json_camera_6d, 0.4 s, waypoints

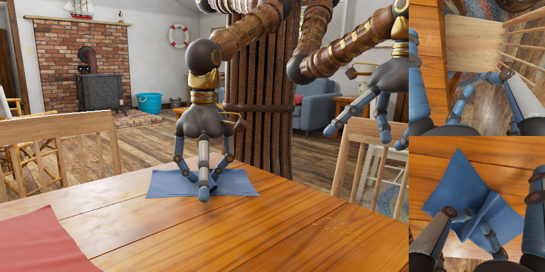R -1 98 711, 0 97 25, -100 0 0, 25, tips 0 -20 178, 143 0 160, 0 25 178, -146 0 157. L 427 8 651, 0 97 25, 2 -25 97, 30, tips 0 25 179, 146 0 157, 0 -25 179, -146 0 157. Camera 1051, 0 -97 -25
{"right": {"position": [-0.001, 0.098, 0.711], "rotation": [0.000, 0.250, -0.968, -1.000, 0.004, 0.001], "gripper": 0.025, "thumb": [0.000, -0.020, 0.178], "index": [0.143, 0.000, 0.160], "middle": [0.000, 0.025, 0.178], "ring": [-0.146, 0.000, 0.157]}, "left": {"position": [0.427, 0.008, 0.651], "rotation": [-1.000, -0.007, 0.021, 0.022, -0.248, 0.969], "gripper": 0.030, "thumb": [0.000, 0.025, 0.179], "index": [0.146, 0.000, 0.157], "middle": [0.000, -0.025, 0.179], "ring": [-0.146, 0.000, 0.157]}}

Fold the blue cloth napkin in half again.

{"right": {"position": [-0.001, 0.102, 0.713], "rotation": [0.000, 0.253, -0.967, -1.000, 0.001, 0.001], "gripper": 0.013, "thumb": [0.000, -0.013, 0.179], "index": [0.146, 0.000, 0.158], "middle": [0.000, 0.018, 0.179], "ring": [-0.146, 0.000, 0.158]}, "left": {"position": [0.427, 0.008, 0.651], "rotation": [-1.000, -0.007, 0.021, 0.022, -0.248, 0.968], "gripper": 0.031, "thumb": [0.000, 0.025, 0.179], "index": [0.146, 0.000, 0.157], "middle": [0.000, -0.025, 0.179], "ring": [-0.146, 0.000, 0.157]}}
